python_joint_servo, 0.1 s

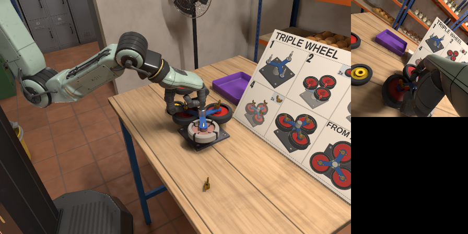R joints 27 8 109 23 -83 -31, 586 -148 928, 7 1 -100, 99 15 7, 19, tips 22 30 129, 23 83 131, 8 52 90, -14 48 80. Torso joints 705. Camera 476 -818 1377, 8 82 -57, 98 -16 -9
arm.servo_j([0.468, 0.148, 1.909, 0.394, -1.450, -0.539])
arm.gripper.move(0.019)
arm.move_thumb(0.022, 0.030, 0.129)
arm.move_index(0.023, 0.083, 0.131)
arm.move_middle(0.008, 0.052, 0.090)
arm.move_ring(-0.014, 0.048, 0.080)
torso.move(0.705)

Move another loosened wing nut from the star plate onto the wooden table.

arm.servo_j([0.468, 0.138, 1.898, 0.394, -1.428, -0.547])
arm.move_index(0.022, 0.083, 0.131)
